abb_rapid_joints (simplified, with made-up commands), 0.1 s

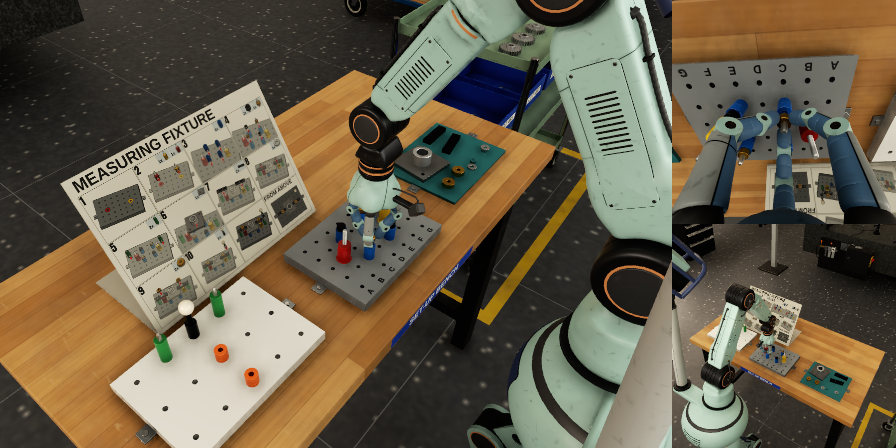R joints -1 19 120 -1 33 -56, 397 10 922, 0 0 -100, 53 85 0, 13, tips 0 -14 146, 13 7 146, -12 7 146. Torso joints 281. Base. Camera 4 610 1619, 45 -57 -69, -78 -63 1
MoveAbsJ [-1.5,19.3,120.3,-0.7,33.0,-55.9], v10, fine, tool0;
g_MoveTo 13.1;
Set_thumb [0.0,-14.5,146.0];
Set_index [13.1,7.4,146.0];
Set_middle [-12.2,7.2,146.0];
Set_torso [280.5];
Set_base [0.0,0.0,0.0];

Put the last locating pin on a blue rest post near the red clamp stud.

MoveAbsJ [-1.5,19.6,120.4,-0.7,32.7,-55.9], v20, fine, tool0;
g_MoveTo 0.2;
Set_thumb [0.0,-7.4,142.6];
Set_index [2.8,1.9,140.7];
Set_middle [-2.2,1.6,140.7];
Set_base [-0.1,0.1,0.0];
